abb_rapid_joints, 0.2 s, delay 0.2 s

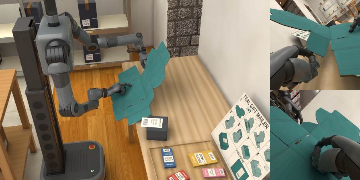R joints 2 19 -69 79 -91 -57 116, 421 55 776, 72 10 -68, 67 15 73, 0, tips 35 77 95, 30 111 120, 6 40 65, -13 38 59. L joints 25 27 3 65 88 -82 -84, 594 247 827, 12 -43 -90, -25 86 -45, 0, tips 35 -77 94, 29 -109 121, 6 -40 65, -13 -37 59. Torso joints 700. Base. Camera 320 -1680 2021, 8 81 -57, 99 -12 -3
T_ROB_R: MoveAbsJ [2.1,18.9,-69.0,79.5,-91.2,-57.3,116.2], vmax, fine, tool0;
T_ROB_R: g_MoveTo 0.0;
T_ROB_R: Set_thumb [35.4,76.5,95.4];
T_ROB_R: Set_index [29.6,110.7,119.9];
T_ROB_R: Set_middle [5.6,40.2,64.7];
T_ROB_R: Set_ring [-13.0,37.6,59.3];
T_ROB_L: MoveAbsJ [24.5,27.3,2.7,64.6,88.0,-82.0,-83.8], vmax, fine, tool0;
T_ROB_L: g_MoveTo 0.0;
T_ROB_L: Set_thumb [35.3,-77.2,94.4];
T_ROB_L: Set_index [29.5,-109.5,121.0];
T_ROB_L: Set_middle [5.6,-40.0,64.9];
T_ROB_L: Set_ring [-13.0,-37.4,59.1];
Set_torso [700.1];
Set_base [0.0,0.0,0.0];

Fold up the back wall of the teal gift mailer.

T_ROB_R: MoveAbsJ [2.2,18.7,-68.9,79.1,-90.9,-57.1,115.9], vmax, fine, tool0;
T_ROB_R: Set_thumb [35.4,75.6,96.2];
T_ROB_R: Set_index [29.6,106.7,121.9];
T_ROB_R: Set_middle [5.6,40.0,65.4];
T_ROB_R: Set_ring [-12.8,37.4,59.7];
T_ROB_L: MoveAbsJ [17.1,29.1,4.0,77.9,88.7,-84.2,-77.8], vmax, fine, tool0;
T_ROB_L: Set_thumb [35.3,-77.7,94.1];
T_ROB_L: Set_index [29.5,-110.4,120.6];
T_ROB_L: Set_middle [5.6,-40.1,65.4];
T_ROB_L: Set_ring [-12.8,-36.6,59.8];
